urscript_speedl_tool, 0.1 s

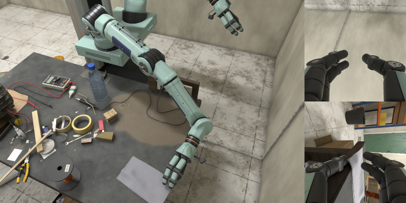R 37 899 341, -52 31 -80, -26 -94 -20, 33, tips 0 -28 177, 15 28 178, -15 27 178. L 421 633 1038, 62 58 -54, 47 28 84, 34, tips 0 29 177, 15 -27 178, -15 -28 178. Camera 1305, -3 75 66, 100 4 0

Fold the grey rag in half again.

speedl(in_tool([0.001, 0.003, -0.001, 0.00, 0.00, 0.00]), a=5) # right
rq_move(213) # right
set_thumb([0.000, 0.014, 0.000]) # right
set_index([0.000, -0.011, 0.000]) # right
set_middle([0.000, -0.014, 0.000]) # right
speedl(in_tool([0.000, 0.000, 0.000, 0.00, 0.00, 0.00]), a=5) # left
rq_move(198) # left
set_thumb([0.000, 0.000, 0.000]) # left
set_index([0.000, 0.000, 0.000]) # left
set_middle([0.000, 0.000, 0.000]) # left
